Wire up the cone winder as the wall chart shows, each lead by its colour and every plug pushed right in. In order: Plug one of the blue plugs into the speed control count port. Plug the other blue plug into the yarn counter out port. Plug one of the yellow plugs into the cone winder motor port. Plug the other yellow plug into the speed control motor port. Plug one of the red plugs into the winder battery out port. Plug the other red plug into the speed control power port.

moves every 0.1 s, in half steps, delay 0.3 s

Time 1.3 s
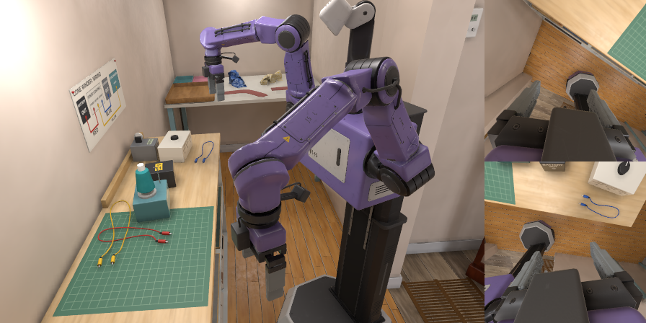C529 R473605568501600500462500592094e542540521 L507617351499600500462500592094e566548409

hold
B500500498
B500500492
B500500483
B500500474
R501500504 B500500465
L498498504 B500500457
B500500450
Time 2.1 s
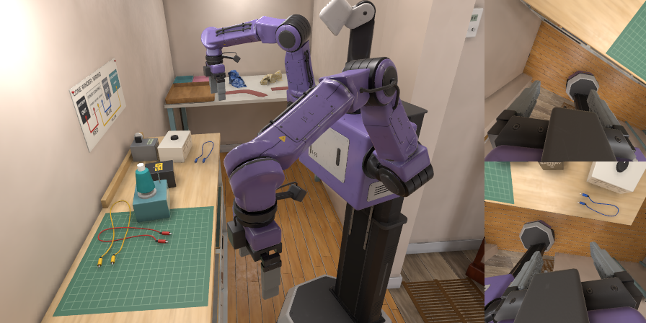C529 R475605570501600500464500593094e543540522 L504617353499600500464500593094e564548409

B500500443
R501500502 L498500501 B500500436
B500500430
B500500425
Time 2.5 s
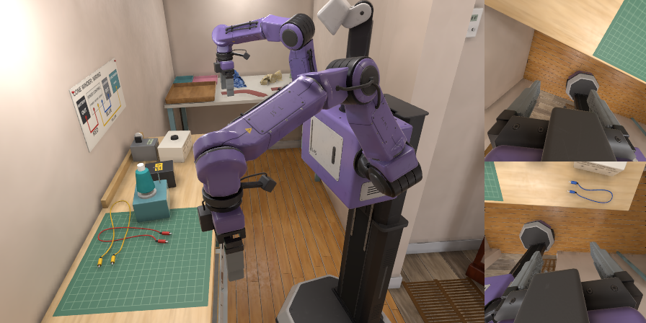C529 R485605583501600500475500597094e547540528 L489617364499600500474500597094e556548413

L500500503 B500500421
R503500500 B500500417
R503500500 B500500414
B500500412
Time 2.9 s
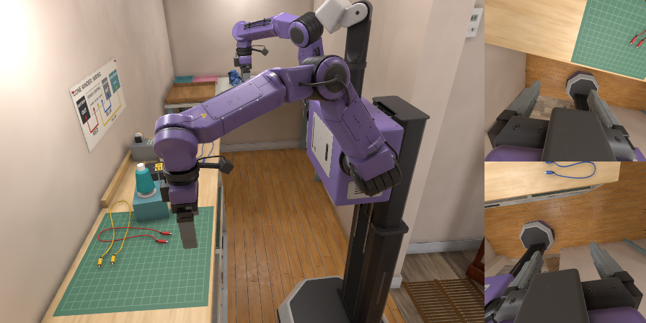C529 R506605602501600500494500600094e556540536 L468617387499600500493500600094e543548422

B500500411
B500500411
B500500412
B500500414
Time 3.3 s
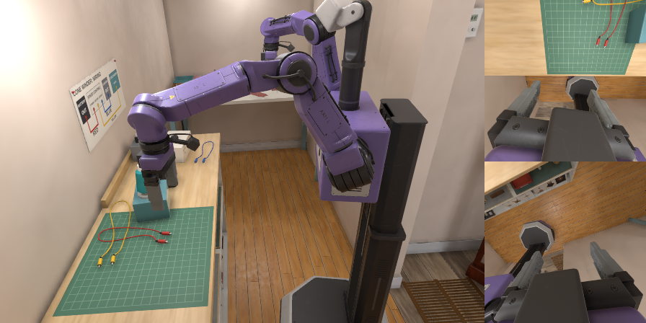C529 R537605620501600500518500598094e570540543 L448617420499600500517500598094e529548436

B500500416
B500500419
B500500423
B500500428
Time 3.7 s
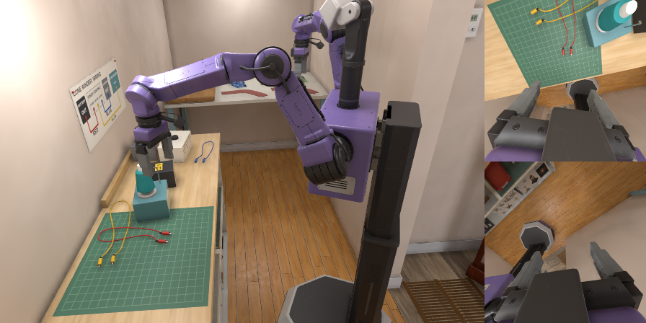C529 R572605630500600499541500591094e585540548 L437617458499600500541500591094e519548454

B500500434
B500500441
B500500448
L499500496 B500500455
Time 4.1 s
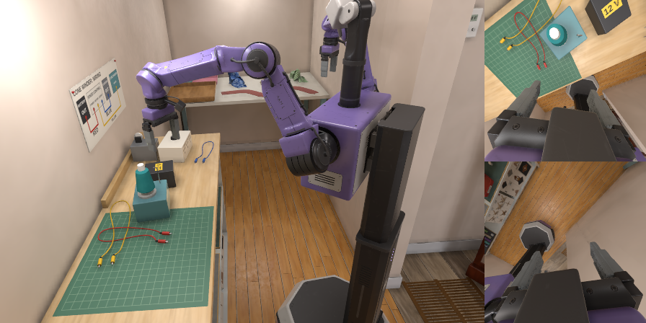C529 R604605631500600499560500580094e599540548 L435617493499600500560500580094e514548471

R497500500 B500500462
B500500471
B500500480
R497498500 B500500489
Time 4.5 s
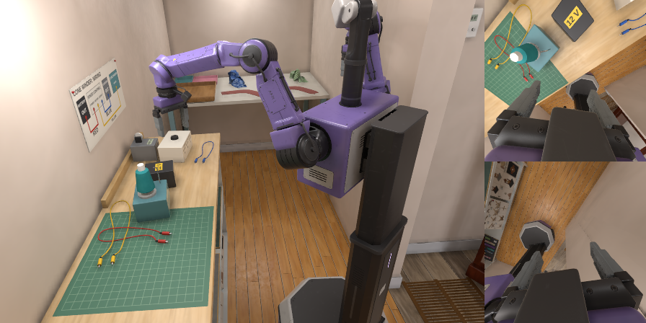C529 R627605628500600499572500570094e608540547 L438617518499600500572500570094e513548484

R496498501 L498500497 B502500496
B510500500
B522500501
R495502504 B534500500
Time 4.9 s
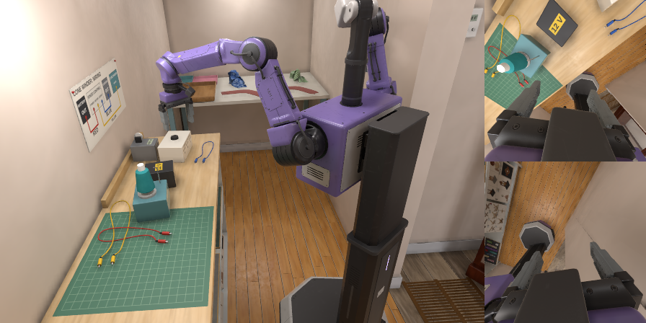C529 R636605626500600499576500565094e612540546 L440617527499600500576500565094e513548489

B545500500
B555500500
B563500500
B568500500
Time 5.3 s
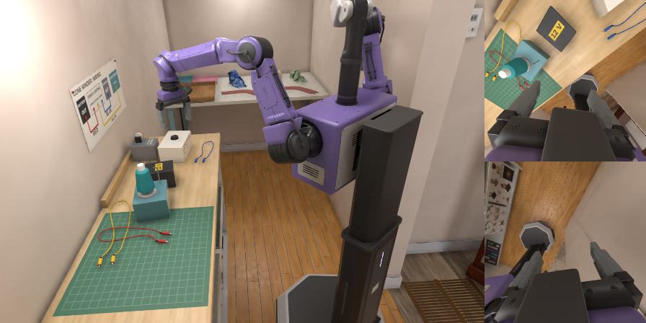C529 R631605631500600500576500565094e607540551 L436616532499600501576500565094e508548494

B570500499
B569500499
B567500499
B562500500
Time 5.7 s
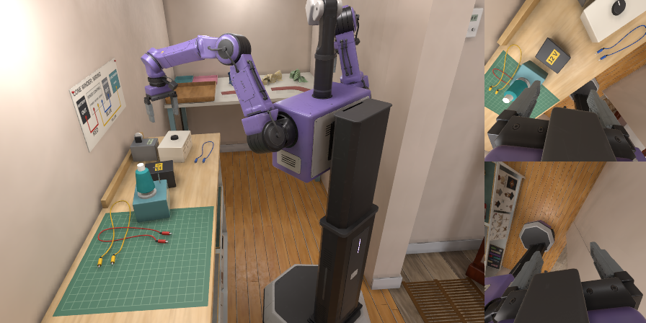C529 R615605650500600499576500565094e592540570 L420617551499600501576500565094e492548513

B555500500
B545500500
B535500500
B523500500
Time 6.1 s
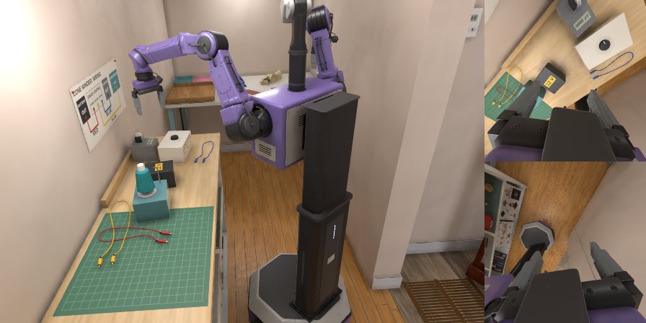C529 R597605671500600499576500565094e574540591 L402617573499600500576500565094e475548534

hold
B502500506
B499500518
B499500532
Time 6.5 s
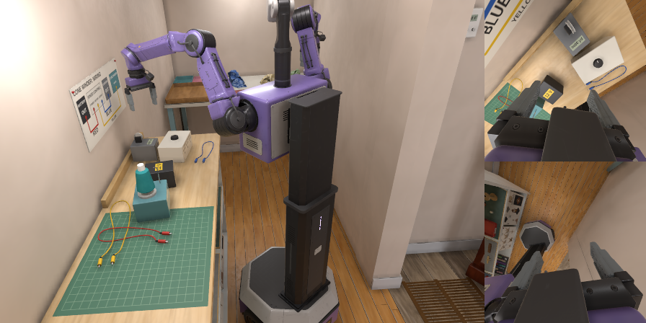C529 R587605683500600499576500565094e564540602 L392617585500600500576500565094e465548546

R494500502 L496502498 B499500545
L493504498 B500500556
R494500502 B500500566
B500500573
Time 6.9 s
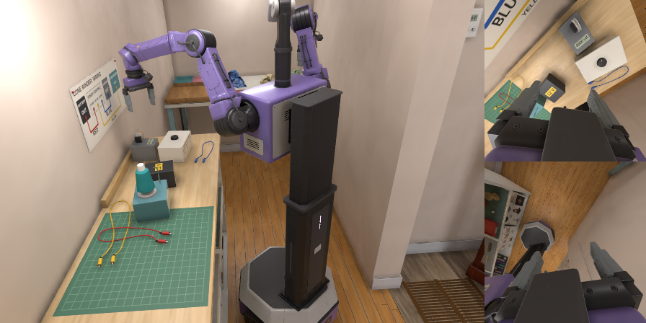C529 R582605684500600499573500568094e561540603 L391616578499600501573500568094e465548542

R500498497 L502498496 B500500578
L502498496 B500500581
B500500582
R497500500 B500500581
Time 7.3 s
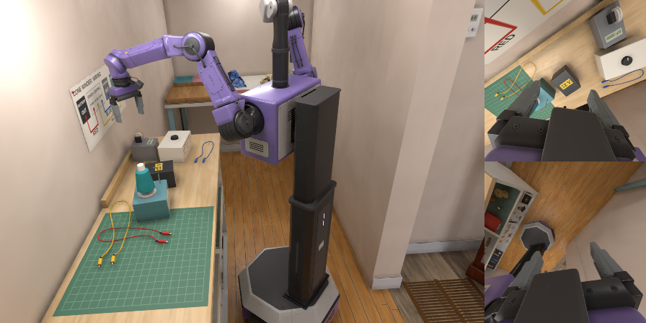C529 R555605689500600499560500580094e550540605 L386617550499600500560500580094e466548528

B500500577
B500500571
B500500563
R503500500 B500500553
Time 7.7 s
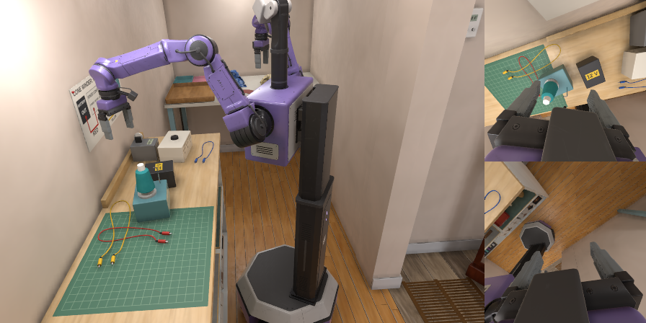C529 R521605687501600499541500591094e536540605 L389617513499600500540500591094e471548510

B500500541
R504500502 L501500504 B500500529
B500500515
R505500504 L499498506
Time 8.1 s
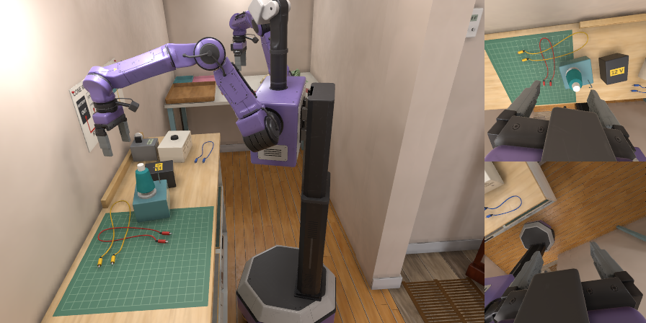C529 R495605679501600500523500597094e524540602 L397617484499600500523500597094e478548497

L499498506
hold
hold
hold
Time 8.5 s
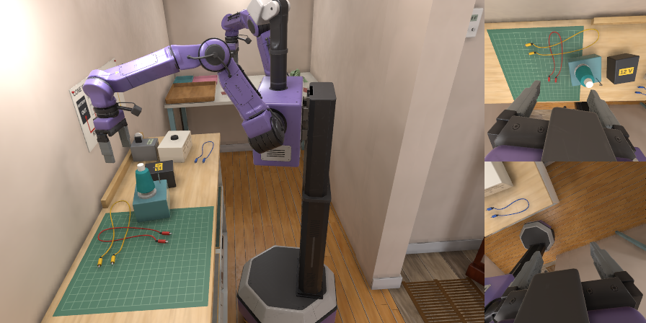C529 R488605677501600500518500598094e521540600 L400617476499600500518500598094e481548493

hold
hold
L500500500
hold
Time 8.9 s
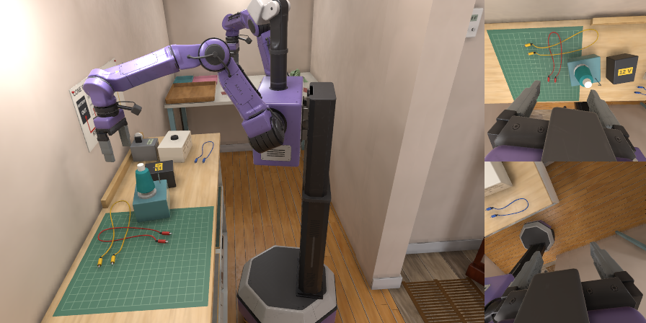C529 R489605677501600500518500598094e522540600 L400617477499600500518500598094e481548493

hold
R496502498
R484510492500494500500e482506493
R462522484500486500494e465512487
R436540473500476500500e455516484
R414552463500468500496
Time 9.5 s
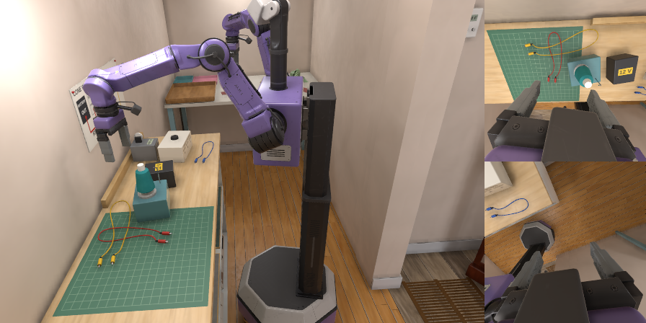C529 R489605677501600500518500598094e522540600 L400617477499600500518500598094e481548493

R402562454500462500500
R399564451500460500496
R403564449500458500500
R405564449500458500496
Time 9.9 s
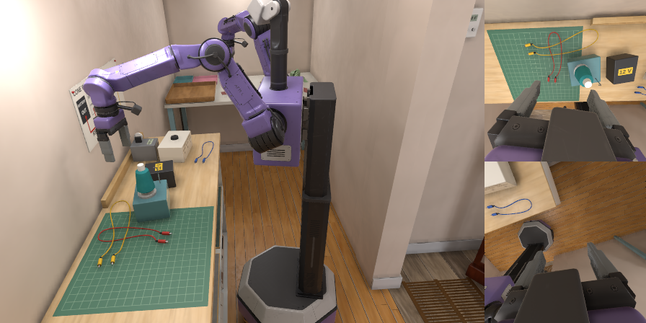C529 R481610674501600500508500600084e516542599 L400617477499600500518500598094e481548493

R410562448498458501500e462518496
R413562449498460501496
R418562449500460503500
R425562449501460502496
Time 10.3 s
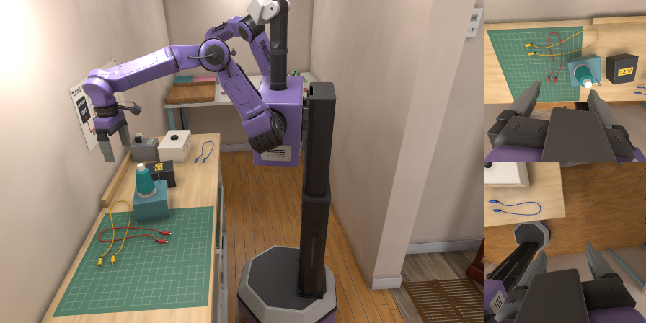C529 R467619666501600500487500599076e511544598 L400617477499600500518500598094e481548493

R433562448501458502500
R439560446500456500496e478512504
R445558439498456501500e490504513
R451554427498456501496e497500510
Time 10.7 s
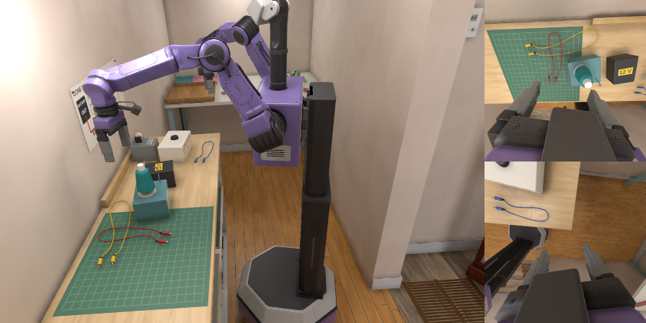C529 R454629659501600500467500594068e505547597 L400617477499600500518500598094e481548493

R457552412498456501500e505496506
R465550398500454500496e509494498
R471548386500454500500e513492497
R477548379500454500496e513492497
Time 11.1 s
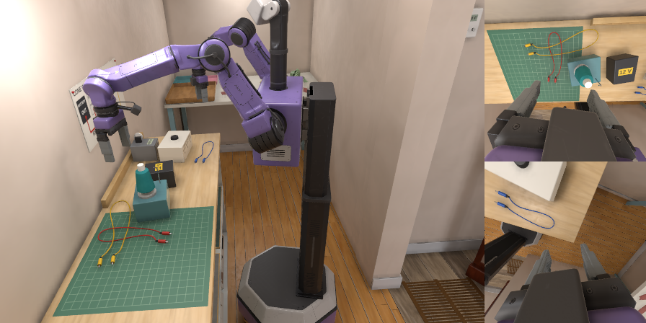C529 R445638650501600500446501584060e502549598 L400617477499600500518500598094e481548493

R481548373498454501500e512492503
R486548370498454501496e507496500
R490550372498454501500e502498503
R494552374498454501496e494504499
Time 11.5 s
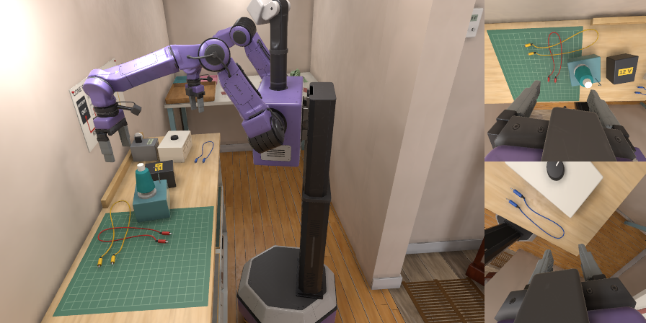C529 R440645634501600501428501569052e503548598 L400617477499600500518500598094e481548493

R497556381498454501500e488506507
R499560390498454501496e480512503
R501566403498456501500e472518499
R503574415500456500500e463524498
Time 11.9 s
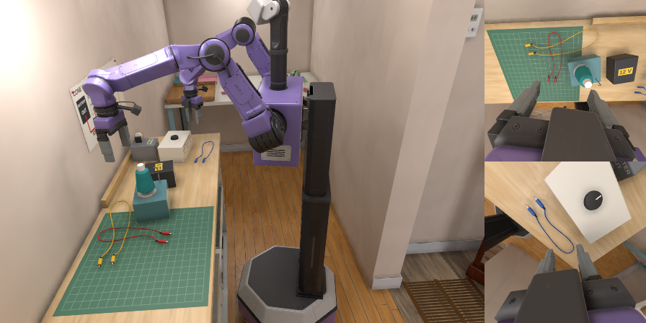C529 R439653615501600501413501550044e504548598 L400617477499600500518500598094e481548493

R504586429500458500500
R504594439500462500496
R503592452498468501500
R503582465498474501500
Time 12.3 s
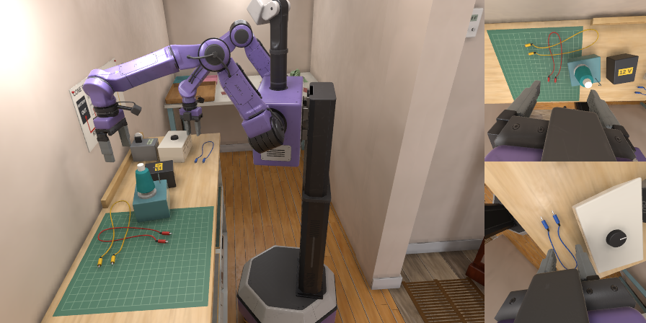C529 R439663599501600501404500529040e500550598 L400617477499600500518500598094e481548493

R503556478498482501500
hold
hold
hold
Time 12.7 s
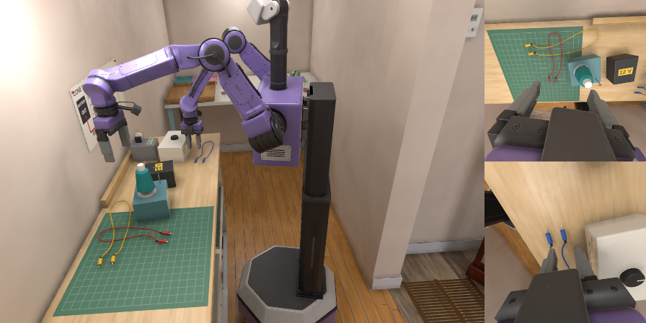C529 R439676591501600501401501510036e492556597 L400617477499600500518500598094e481548493

hold
hold
hold
hold
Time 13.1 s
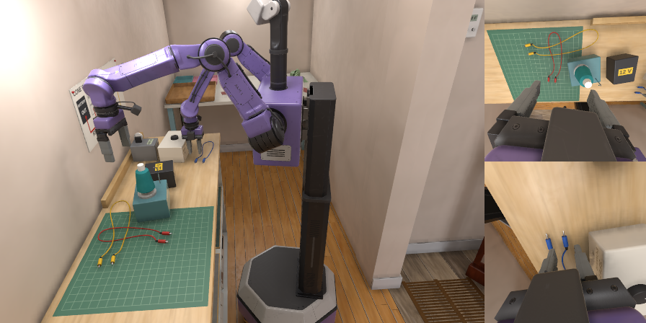C529 R440680590500600501400500506036e490558596 L400617477499600500518500598094e481548493

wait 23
R500512500
R500524500500500500496
R500542500500502500500
R498552501e469532509
R498554501e469534509
R498546501500502500500e473530508
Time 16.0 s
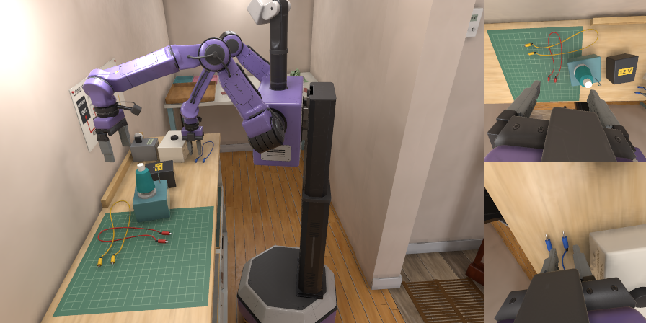C529 R440682589500600500400500506032e489559596 L400617477499600500518500598094e481548493

R498532501e481520502
Re490510500
hold
hold
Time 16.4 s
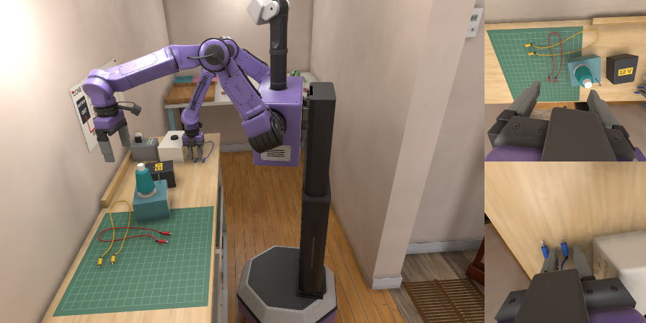C529 R439690590501600500400501507032e485564597 L400617477499600500518500598094e481548493

hold
R502500499500500500468
hold
hold
hold
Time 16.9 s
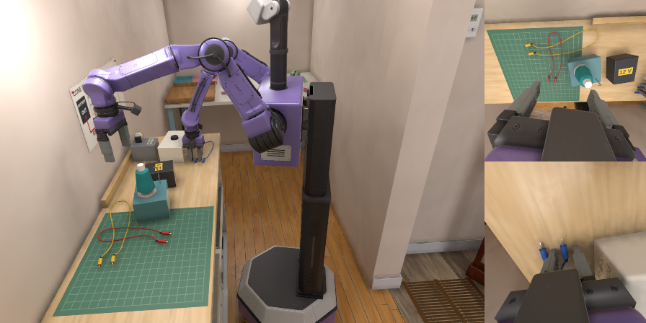C529 R439691590500600501400500507032e483565597 L400617477499600500518500598094e481548493

hold
hold
R502482506500508500500
R503464510500516500500
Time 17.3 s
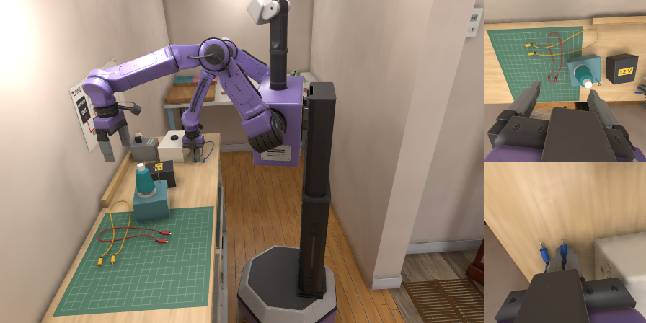C529 R439691589500600501400500507011e484565597 L400617477499600500518500598094e481548493

R505458516500528500500
R509462521500538500500
R511474524500546500500
R511482527500548500500
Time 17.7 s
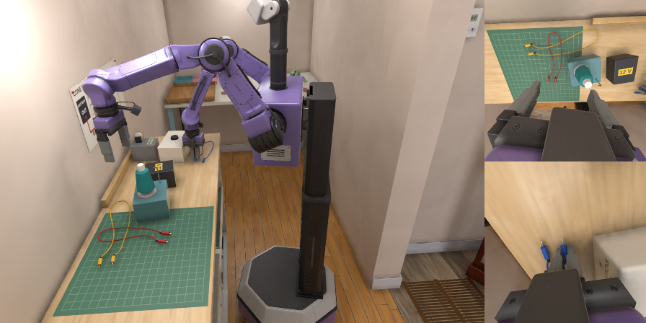C529 R439688590500600501401500512011e485564597 L400617477499600500518500598094e481548493

R511488527500550500500
R512492529500550500500
R514492527500550500500
R514494527502550499500
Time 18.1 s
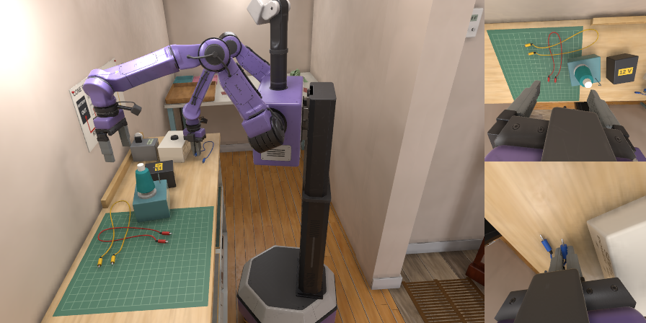C529 R441684594500600500406500534011e488560598 L400617477499600500518500598094e481548493

R514494527502550499500
R509494528500548500500
R509494528500548500500e506494511
R509496531500550500500
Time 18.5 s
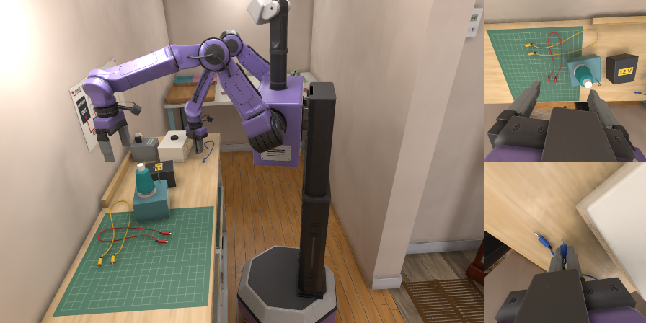C529 R443683598500600500418500557011e490558597 L400617477499600500518500598094e481548493

R509496531500550500500
R507498532500550500500
R503498533500550500500
R501498534500550500500
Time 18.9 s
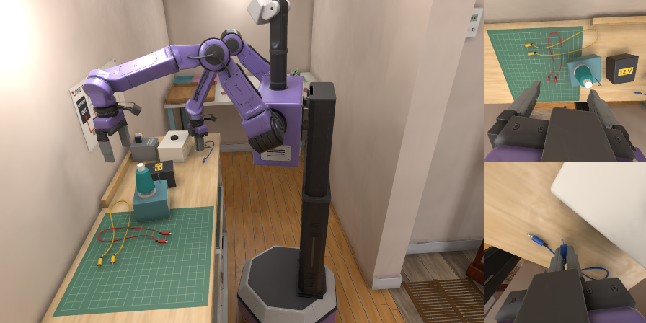C529 R444682602501600500435500576011e491557598 L400617477499600500518500598094e481548493

R500498536500550500500
R496498538500550500500
R493498540500550500500
R490500543500548500500
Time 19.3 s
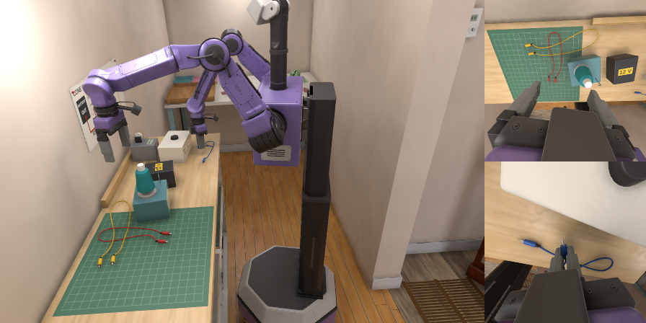C529 R444682607501600500457500590011e491557598 L400617477499600500518500598094e481548493

R485502549500548500500
R480502553500548500500
R477504555500544500500
R475504552500536500500
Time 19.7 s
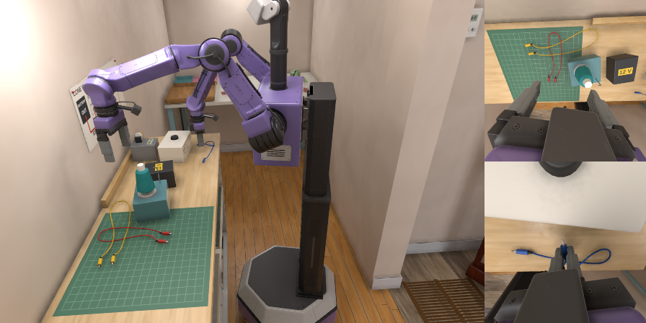C529 R443682613501600500482500598011e490558599 L400617477499600500518500598094e481548493

R481504537500524500500
hold
hold
hold
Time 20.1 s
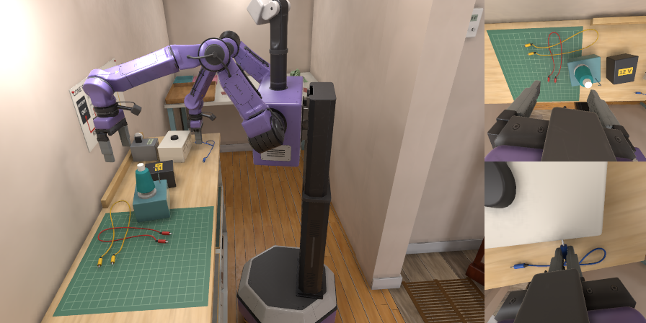C529 R439683621501600499504501600011e487560601 L400617477499600500518500598094e481548493

hold
hold
hold
hold
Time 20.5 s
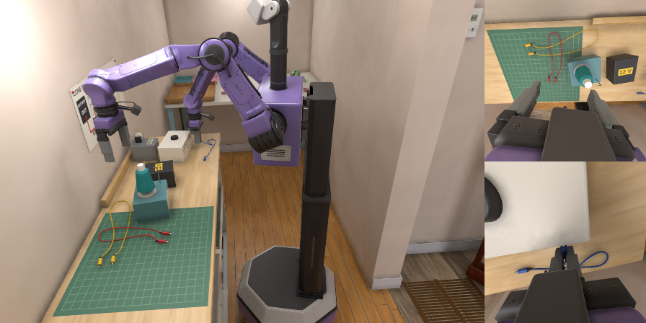C529 R438683623501600499508500600011e486561602 L400617477499600500518500598094e481548493

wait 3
R498500501
R496500501
R493500500
R490500503
R487500503
R487500503
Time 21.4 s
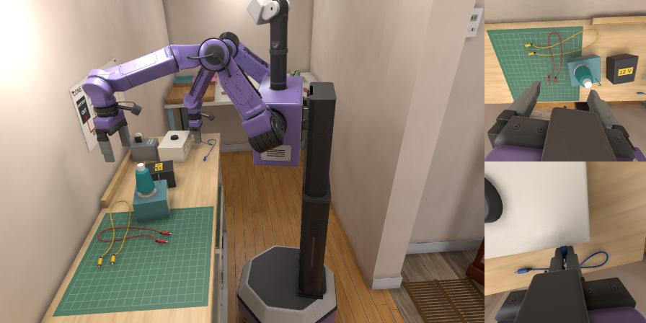C529 R438683623501600499508500600011e486561602 L400617477499600500518500598094e481548493

R486500501
R486500501
R487500500
R489500499
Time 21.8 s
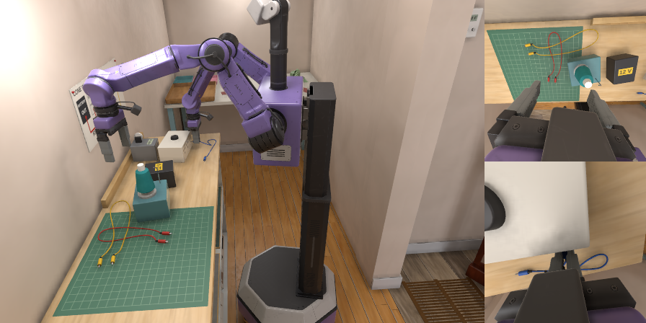C529 R436683624501600499508500600011e485562603 L400617477499600500518500598094e481548493

R492500499
hold
hold
hold
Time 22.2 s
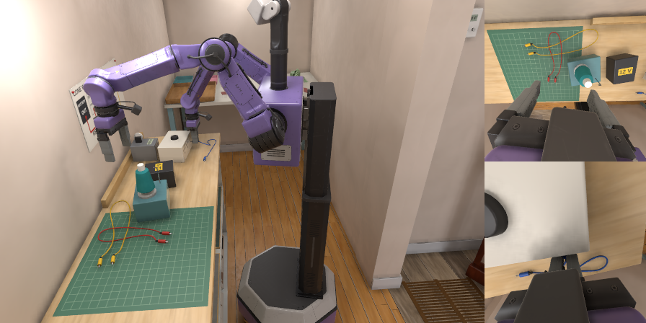C529 R435683624501600500508500600011e485563603 L400617477499600500518500598094e481548493

hold
R496500498
R493500498
R489500499
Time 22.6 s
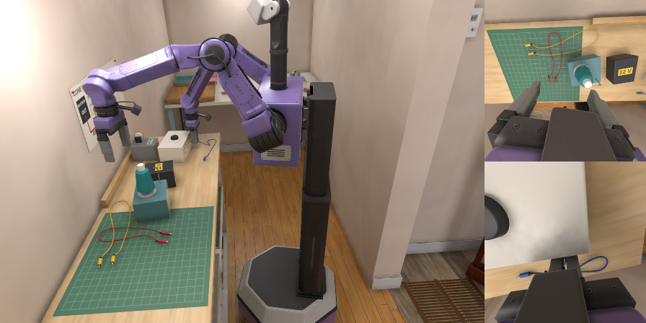C529 R434683624501600500508500600011e484563603 L400617477499600500518500598094e481548493

R486500498
R484500499
R484500499
hold
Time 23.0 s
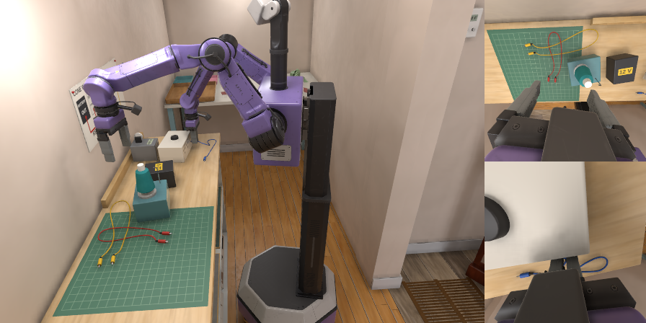C529 R434683624501600500508500600011e484564603 L400617477499600500518500598094e481548493

hold
hold
hold
hold
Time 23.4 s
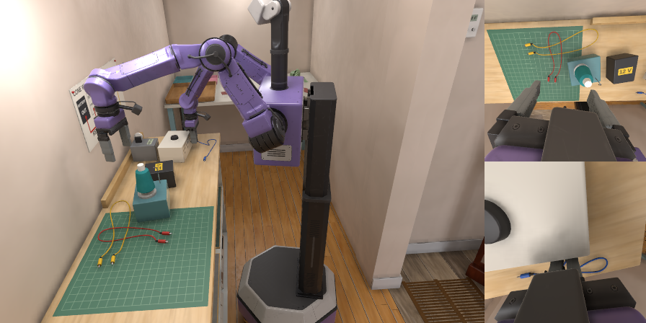C529 R433683624502600500508500600011e484564603 L400617477499600500518500598094e481548493

hold
hold
hold
hold
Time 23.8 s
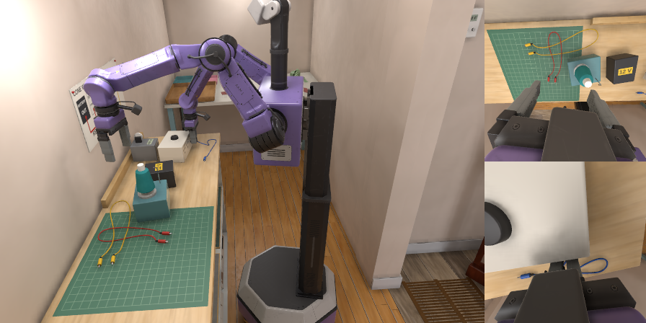C529 R433683624502600500508500600011e484564603 L400617477499600500518500598094e481548493

hold
R489500499
R486500498
R484500499
R484500499
R486500498
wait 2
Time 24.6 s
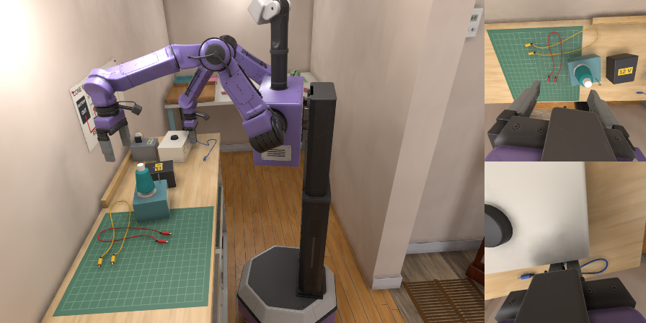C529 R432683624502600500508500600011e483565603 L400617477499600500518500598094e481548493

hold
hold
hold
hold
